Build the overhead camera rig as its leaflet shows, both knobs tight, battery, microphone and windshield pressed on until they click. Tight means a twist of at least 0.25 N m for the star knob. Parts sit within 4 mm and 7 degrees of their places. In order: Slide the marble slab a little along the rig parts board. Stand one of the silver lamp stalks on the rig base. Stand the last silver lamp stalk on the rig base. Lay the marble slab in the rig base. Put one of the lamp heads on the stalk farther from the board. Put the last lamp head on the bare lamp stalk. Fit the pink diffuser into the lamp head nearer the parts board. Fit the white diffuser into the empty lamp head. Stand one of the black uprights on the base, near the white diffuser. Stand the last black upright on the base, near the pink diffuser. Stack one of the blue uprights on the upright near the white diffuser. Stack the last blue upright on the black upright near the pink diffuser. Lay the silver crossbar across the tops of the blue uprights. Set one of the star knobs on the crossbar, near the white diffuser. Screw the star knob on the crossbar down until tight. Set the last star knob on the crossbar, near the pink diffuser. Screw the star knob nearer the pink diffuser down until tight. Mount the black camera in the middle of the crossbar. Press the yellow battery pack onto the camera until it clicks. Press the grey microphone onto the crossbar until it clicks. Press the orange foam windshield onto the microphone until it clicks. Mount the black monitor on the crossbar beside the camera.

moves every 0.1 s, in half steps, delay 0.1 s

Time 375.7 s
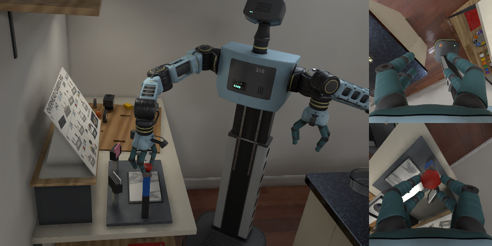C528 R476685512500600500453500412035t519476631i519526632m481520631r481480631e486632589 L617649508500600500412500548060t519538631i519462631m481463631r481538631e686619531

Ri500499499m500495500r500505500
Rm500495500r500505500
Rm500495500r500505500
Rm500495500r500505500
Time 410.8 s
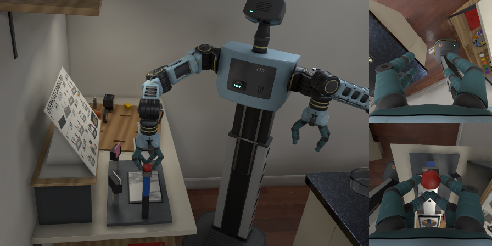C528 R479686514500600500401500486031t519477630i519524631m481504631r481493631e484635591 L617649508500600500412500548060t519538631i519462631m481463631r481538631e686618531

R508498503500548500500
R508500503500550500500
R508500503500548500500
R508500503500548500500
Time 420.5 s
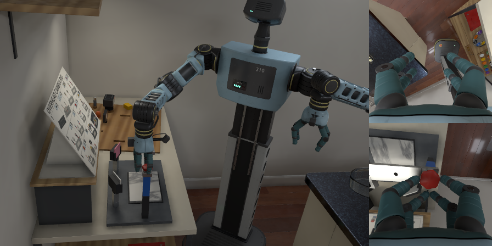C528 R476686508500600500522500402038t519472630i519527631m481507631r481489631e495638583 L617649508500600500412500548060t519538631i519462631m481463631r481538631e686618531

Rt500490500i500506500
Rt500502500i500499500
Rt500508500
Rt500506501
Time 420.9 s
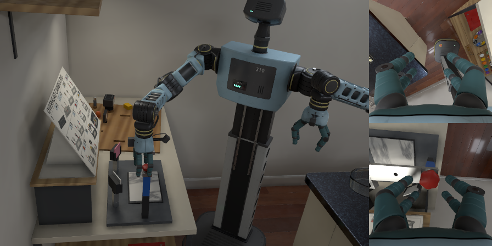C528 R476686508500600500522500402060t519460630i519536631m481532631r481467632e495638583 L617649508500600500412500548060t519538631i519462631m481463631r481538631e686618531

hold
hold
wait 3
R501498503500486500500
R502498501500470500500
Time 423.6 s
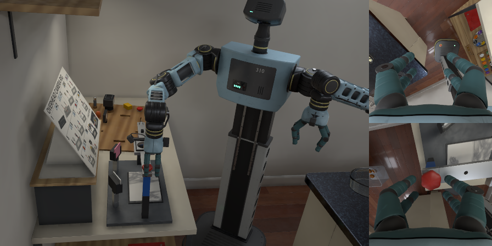C528 R484687510499600499490500600052t519466631i519534631m481534631r481466631e490638587 L617649508500600500412500548060t519538631i519462631m481463631r481538631e686619531

R497500515501426498500
R497502512500444500500
R499500509500468500500
hold
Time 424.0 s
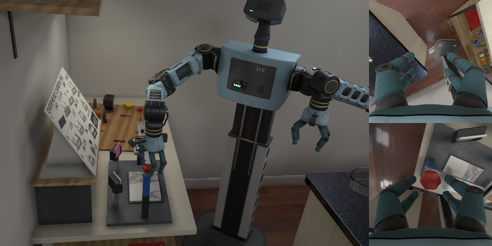C528 R484687512500600500449500586052t519466631i519534631m481534631r481466631e488638589 L617649508500600500412500548060t519538631i519462631m481463631r481538631e686618531

R499498504500496500500
hold
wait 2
R501496503t500503499i500495499m500495499r500505499
Rt500511498i500483497m500483497r500517497
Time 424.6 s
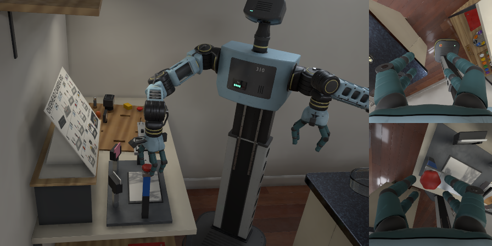C528 R484687513500600500446500584052t519466631i519534631m481534631r481466631e488638589 L617649508500600500412500548060t519538631i519462631m481463631r481538631e686618531

R501496503t500505500i500495500m500495500r500505500
Rt500504501i500496501m500496501r500504501
Rt500503501i500503501m500498501r500503501
Rt500505500
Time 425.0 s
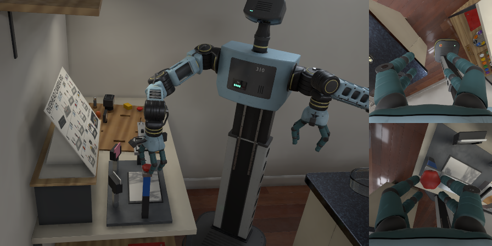C528 R484686513500600500446500584038t519472631i519526630m481525630r481475631e488638589 L617649508500600500412500548060t519538631i519462631m481463631r481538631e686618531

Rt500505500m500495500r500505500
Rt500501500m500495500r500505500
Rr500505500
Rm500496500r500505500
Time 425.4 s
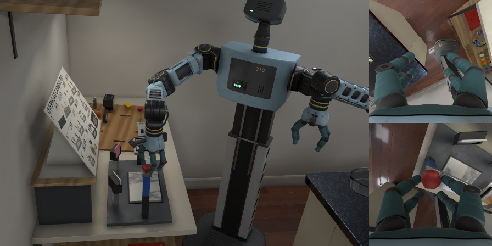C528 R484686512500600500446500584036t519476631i519528631m481521631r481479631e488638589 L617649508500600500412500548060t519538631i519462631m481463631r481538631e686618531

Rm500495500r500505500
Rr500505500
Rm500496500r500505500
Rm500496500r500505500
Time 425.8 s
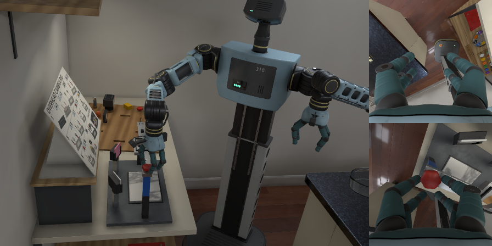C528 R484686512500600500446500584037t519475631i519528631m481516631r481485631e488638589 L617649508500600500412500548060t519538631i519462631m481463631r481538631e686618531

Rm500496500r500505500
Rm500496500r500505500
Rm500496500r500505500
Rm500496500r500505500
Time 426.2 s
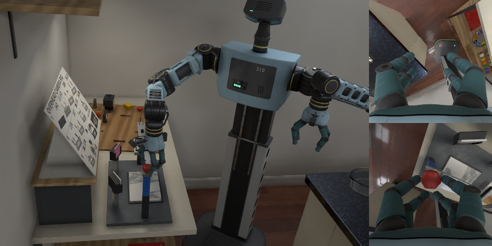C528 R484686512500600500446500584037t519475631i519528631m481512631r481490631e488638589 L617649508500600500412500548060t519538631i519462631m481463631r481538631e686618531

Rm500496500r500504500
Rm500495500
Rm500495500
Rt500510497i500486497m500487494r500514493
Rt500522491i500468487m500472481r500530479
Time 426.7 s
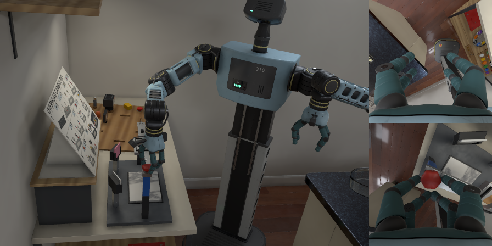C528 R484686512500600500446500584037t519475631i519528631m481508632r481494632e488638589 L617649508500600500412500548060t519538631i519462631m481463631r481538631e686618531

Rt500532484i500455475m500461466r500541464
R501498503500506500500i500456474m500461465r500540463
R501498503500518500500t500530485i500456474r500540464
R502496501500530500500
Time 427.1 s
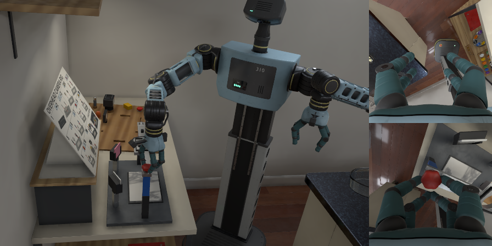C528 R484686512500600500447500585030t519479630i519525630m481505630r481496631e488638589 L617649508500600500412500548060t519538631i519462631m481463631r481538631e686618531

R503498499500538500500
R503498499498542499500
R503498499498544499500
R501498498500544500500
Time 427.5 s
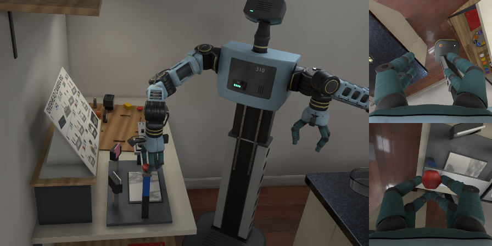C528 R484686511500600500466500594030t518478630i519525630m481505630r481496631e489638588 L617649508500600500412500548060t519538631i519462631m481463631r481538631e686618531

R501498498500544500500
R501496498500544500500
R501498498499546502500
R501498498499544502500
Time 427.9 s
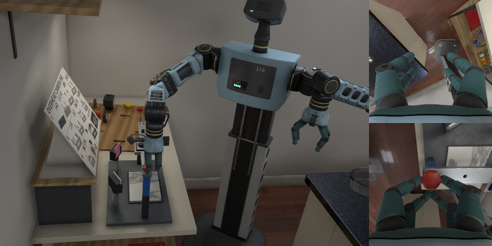C528 R485686510500600501490500599030t518478630i519525630m481505630r481496631e490638587 L617649508500600500412500548060t519538631i519462631m481463631r481538631e686618531

R498498499499540502500
R497498501498530499500
hold
R497498505
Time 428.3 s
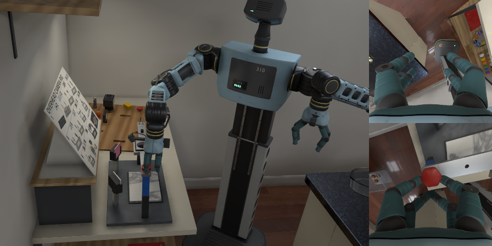C528 R485686509500600500510500599029t518479630i519524630m481505630r481496631e491638586 L617649508500600500412500548060t519538631i519462631m481463631r481538631e686618531

R498498506500504500500
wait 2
Rt501522491i499467484m500470478r500531477
Rt500506498i500490497m500490495r500510495
Rt500499500i500501500m500501500r500499500
Rt500497500i500503500m500503500r500497500
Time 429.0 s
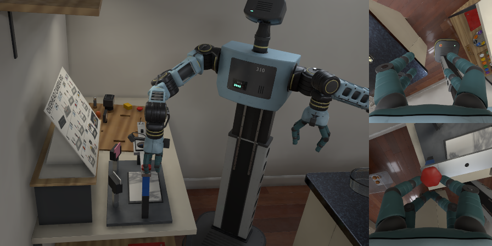C528 R485686509500600500512500599031t518477630i519524630m481506630r481495631e491638586 L617649508500600500412500548060t519538631i519462631m481463631r481538631e686618531

R497498505t500496500i500505500m500506500r500494500
Rt501484500i500517500m500525500r500473500
Rt501482500i500514500m500525500
Rt501490501i500507501
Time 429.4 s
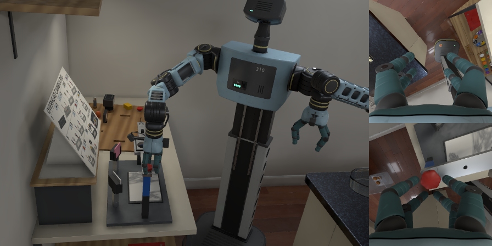C528 R485686510500600500513500599050t518467630i519534631m481519631r481482632e491638586 L617649508500600500412500548060t519538631i519462631m481463631r481538631e686618531

Rt500502500i500498500r500490499
Rm500504500
Rt500505500i500496500
Rr500499500
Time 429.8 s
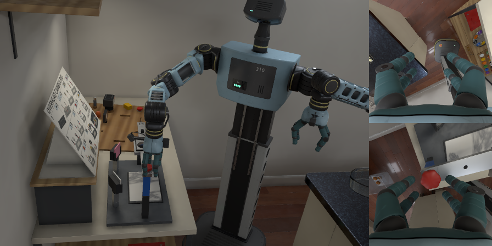C528 R485686510500600500513500599056t518464631i519536631m481533631r481467631e491638586 L617649508500600500412500548060t519538631i519462631m481463631r481538631e686618531

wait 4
Rt500501500i500499500m500499500r500501500
Rt500508499i500488498m500488498r500512498
Rt500501500i500499500m500498500r500502500
Rt500511499i500484497m500484497r500516497
Rt500504501i500497501m500496501r500504501
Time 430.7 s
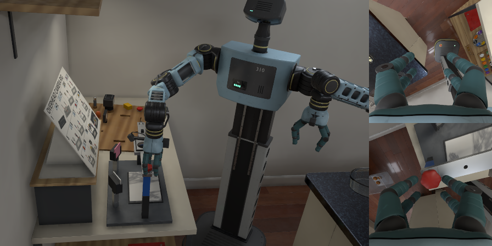C528 R485686509500600500513500599042t519470630i519528630m481528630r481472630e491638586 L617649508500600500412500548060t519538631i519462631m481463631r481538631e686618531

Ri500496501
Rt500498501i500503501m500498501r500502501
Rm500496500r500504500
Rt500499500r500505500
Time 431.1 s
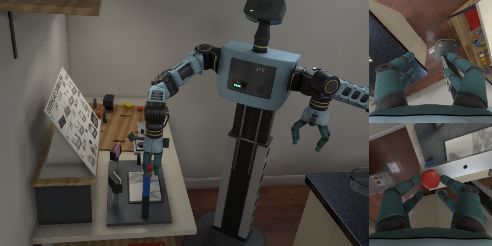C528 R485686510500600500513500599037t519473631i519526631m481522631r481478631e491638586 L617649508500600500412500548060t519538631i519462631m481463631r481538631e686618531

Rm500496500r500505500
Rm500496500r500504500
Rm500496500r500505500
Rm500496500r500505500
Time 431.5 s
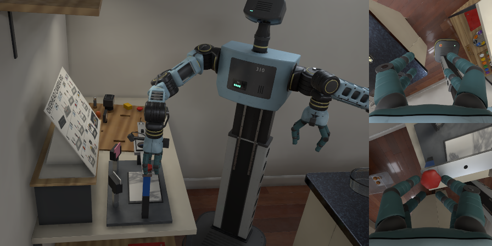C528 R485686509500600500513500599038t519473631i519527631m481518631r481483631e491638586 L617649508500600500412500548060t519538631i519462631m481463631r481538631e686618531

Rm500496500r500505500
Rm500496500r500505500
Rm500496500r500505500
Rm500496500r500505500
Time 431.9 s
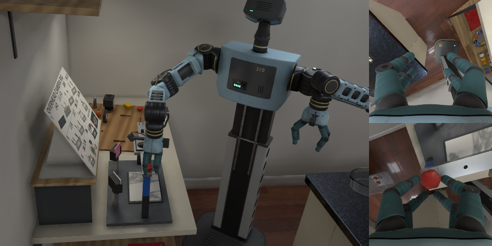C528 R485686509500600500513500599038t519473631i519528631m481513631r481489631e491638586 L617649508500600500412500548060t519538631i519462631m481463631r481538631e686618531

Rm500496500r500505500
Rm500496500r500505500
Rt500507498i500490498m500492497r500509496
Rt500520494i500471490m500476486r500524485
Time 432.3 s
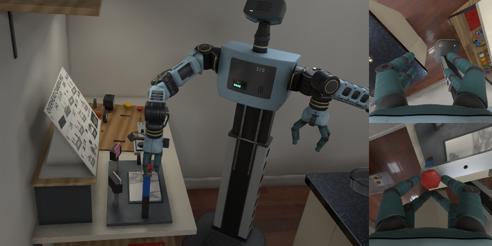C528 R485686509500600500513500599038t519473631i519527631m481509631r481494631e491638586 L617649508500600500412500548060t519538631i519462631m481463631r481538631e686618531

Rt500505500i500495500m500496500r500501500
Rt500498500i500502500m500498501
hold
Rt500507498i500489497m500492496r500509496
Rt500520494i500470489m500475484r500526484
Rt500530487i500457477m500463470r500538469
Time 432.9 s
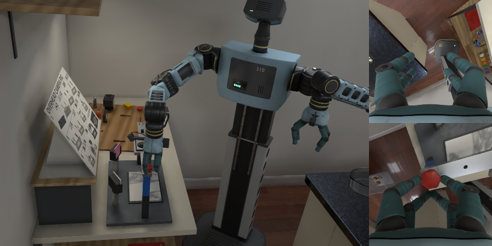C528 R485686509500600500513500599032t519476630i519525631m481507631r481495631e491638586 L617649508500600500412500548060t519538631i519462631m481463631r481538631e686618531

Rt500531485i500454472m500461466r500539465
Rr500539465
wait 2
R499500504499504502500
R501500503499508502500
R499498502500512500500
R499498502500516500500
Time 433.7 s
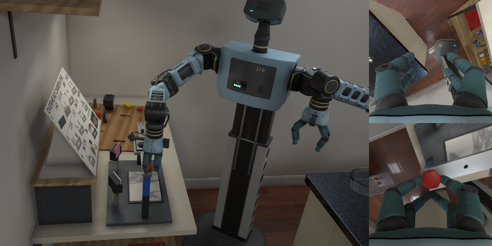C528 R485686509500600500514500599029t518478630i519524631m481505630r481496630e491638586 L617649508500600500412500548060t519538631i519462631m481463631r481538631e686618531

R499498502500516500500
R499498502500516500500
R499498502498514499500
hold
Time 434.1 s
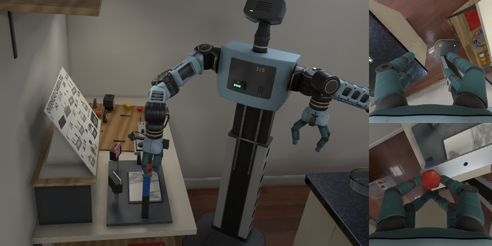C528 R485686509500600501523499597029t518478630i519524631m481505630r481496630e492637585 L617649508500600500412500548060t519538631i519462631m481463631r481538631e686618531

hold
hold
hold
R499500504500508500500
R501500503500514500500
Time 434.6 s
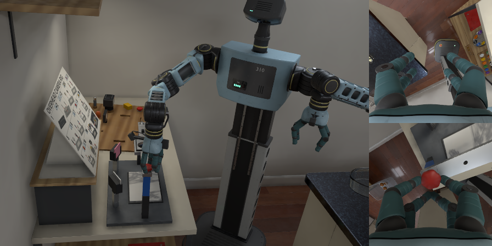C528 R484686509500600500526500597030t518478630i519524631m481505630r481496630e492637585 L617649508500600500412500548060t519538631i519462631m481463631r481538631e686618531

R499500502500520500500
R499498502500522500500
R499498502500524500500
R499500502500522500500
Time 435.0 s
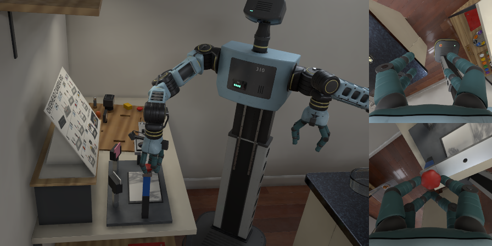C528 R484686508500600500533500594030t517478630i519524631m481505630r481496630e492637585 L617649508500600500412500548060t519538631i519462631m481463631r481538631e686618531

hold
R501500503499510502500
hold
hold
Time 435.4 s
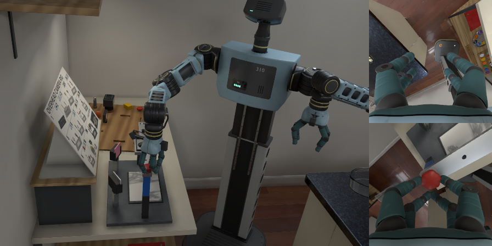C528 R484686508500600501541500591030t517478630i519524631m481505630r481496630e492637584 L617649508500600500412500548060t519538631i519462631m481463631r481538631e686618531

hold
Rt501523490i499463481m500469477r500532476
Rt500508498i500486496m500488494r500512494
Rt500499500i500501500m500501500r500499500
Rt500497500i500503500m500503500r500497500
Rt500496500i500505500m500505500r500495500
Rt501484500i500516500m500525500r500474500
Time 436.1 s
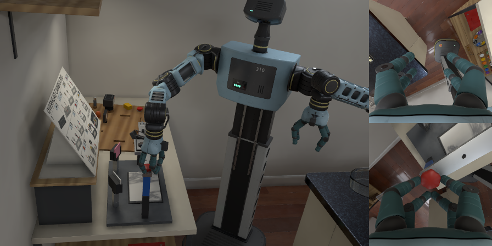C528 R484686508499600500542500591034t517475630i519526631m481508631r481494631e492637584 L617649508500600500412500548060t519538631i519462631m481463631r481538631e686618531

R498498503t502483500r500474500
Rt501491501i500508500m500521500r500478500
Rt501502501i500498500
Rt500506501r500495500
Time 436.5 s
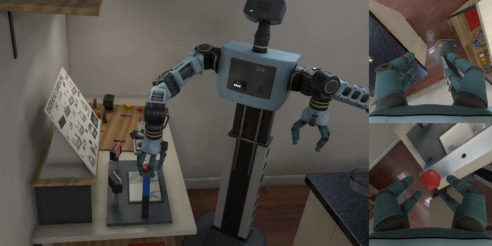C528 R484686508500600500543500590063t518460630i519539631m481529631r481471631e492637584 L617649508500600500412500548060t519538631i519462631m481463631r481538631e686618531

hold
hold
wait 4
R499486504
R499474504
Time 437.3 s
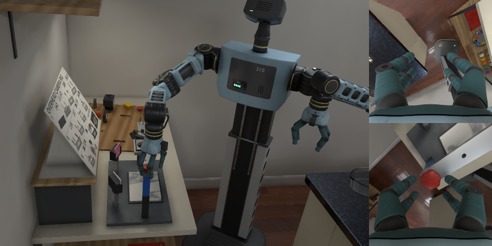C528 R484686508499600500543500590053t518466631i519535631m481534631r481466631e492637584 L617649508500600500412500548060t519538631i519462631m481463631r481538631e686618531

R501458503
R501452503
R499452504
R499460504
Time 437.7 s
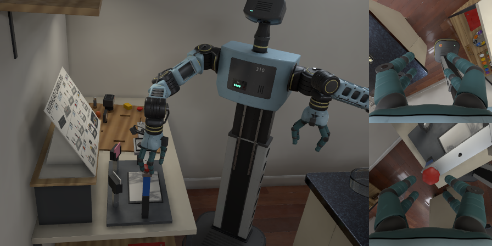C528 R484681508499600500543500590053t518466631i519535631m481534631r481466631e492635584 L617649508500600500412500548060t519538631i519462631m481463631r481538631e686618531

R498474506
R499488504
hold
hold
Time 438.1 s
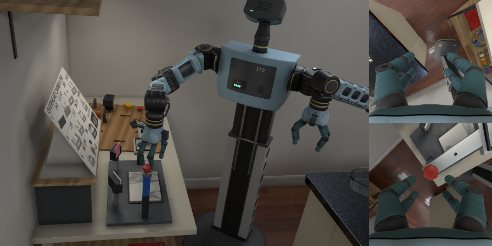C528 R484676508499600500543500590053t518466631i519535631m481534631r481466631e491633584 L617649508500600500412500548060t519538631i519462631m481463631r481538631e686618531

B499499500
B493495500
B482487500
B470478500
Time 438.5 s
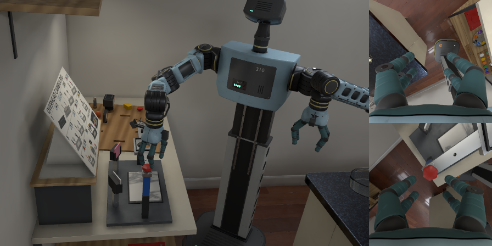C528 R484676509499600501543500590053t518466631i519535631m481534631r481466631e491633585 L617649509500600501412499548060t519538631i519462631m481463631r481538631e686618532

R498494518498500499500 B460471500
B453467500
B451465500
B453467500
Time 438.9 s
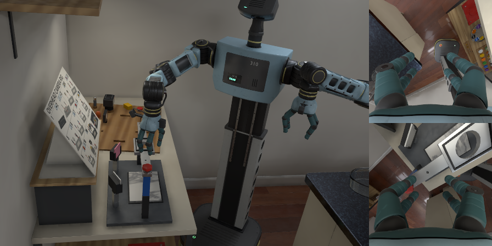C528 R481676528500600500543500590053t518466631i519535631m481534631r481466631e488633604 L614649528500600500412500548060t519538631i519462631m481463631r481538631e684618551

B460472501
B471479500
B484488500
hold
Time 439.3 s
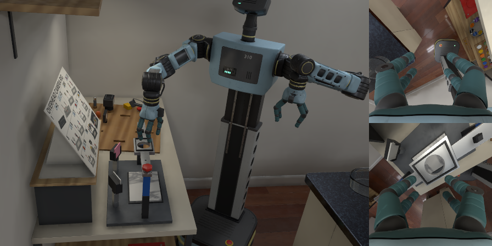C528 R479675549500600500543500590053t518466631i519535631m481534631r481466631e487632623 L612648549500600500412500548060t519538631i519462631m481463631r481538631e681618571

hold
hold
hold
hold
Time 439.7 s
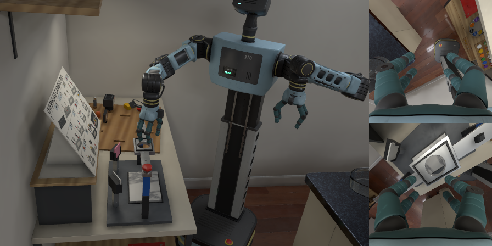C528 R479676549500600501543500590053t518466631i519535631m481534631r481466631e487632625 L612649549500600501412500548060t519538631i519462631m481463631r481538631e681618572

hold
hold
hold
hold
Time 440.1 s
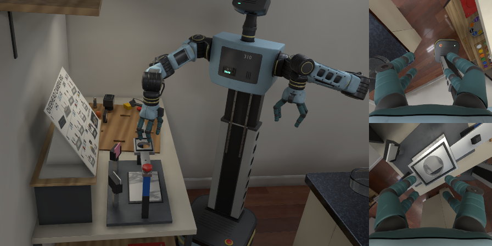C528 R479676550500600500543500590053t518466631i519535631m481534631r481466631e486633625 L612649550500600500412500548060t519538631i519462631m481463631r481538631e681618573

hold
hold
hold
R496498517
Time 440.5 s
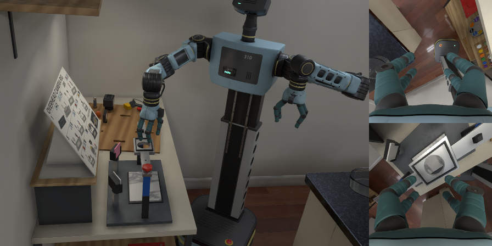C528 R479676550500600500543500590053t518466631i519535631m481534631r481466631e486633625 L612649550500600500412500548060t519538631i519462631m481463631r481538631e681618573

R491500528500498500500
R485500548500496500500
R481500566500494500500
R475498586500492500500
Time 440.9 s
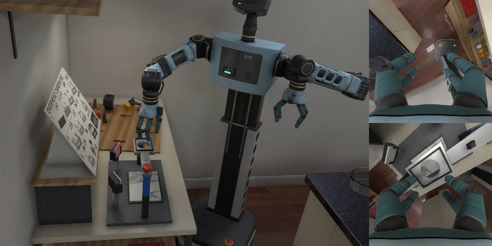C528 R478676554499600500541500591053t518466631i519535631m481534631r481466631e483634629 L612649550500600500412500548060t519538631i519462631m481463631r481538631e681618573

R468498603500492500500e435514592
R467500617501490498500e429496609
R466502626501490498500
R465502630502490497500
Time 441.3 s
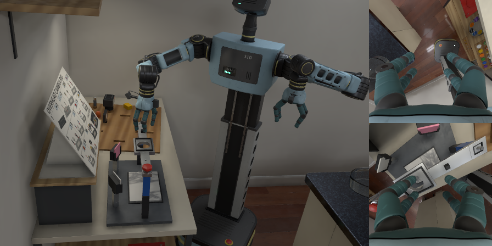C528 R472676571499600499537502593053t518466631i519535631m481534631r481466631e472638644 L612649550500600500412500548060t519538631i519462631m481463631r481538631e681618573

R464500632502490497500
R462500631504488498500
R462500631503488499500
R464500629503488499500
